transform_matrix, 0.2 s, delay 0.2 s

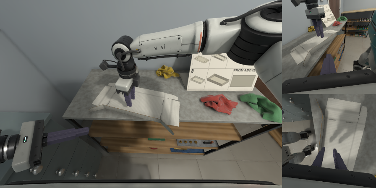R 446 51 964, 1 0 -100, 96 -28 1, 35. L 291 222 968, 43 -76 -50, -87 -49 -1, 0. Base. Head 0 49. Camera 148 0 1353, 66 0 -75, 0 -100 0
right matrix: 0.279 0.960 0.008 0.446 0.960 -0.279 0.004 0.051 0.006 0.007 -1.000 0.964; gripper: 0.035
left matrix: 0.237 -0.873 0.427 0.291 -0.438 -0.488 -0.755 0.222 0.867 -0.008 -0.498 0.968; gripper: 0.000
base: 0.000 0.000 0.000
head: 0.000 0.848

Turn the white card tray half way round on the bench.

right matrix: 0.287 0.958 -0.001 0.402 0.958 -0.287 0.004 0.053 0.003 -0.002 -1.000 0.951
left matrix: 0.239 -0.875 0.421 0.291 -0.441 -0.484 -0.755 0.222 0.865 -0.005 -0.502 0.967
head: 0.003 0.847
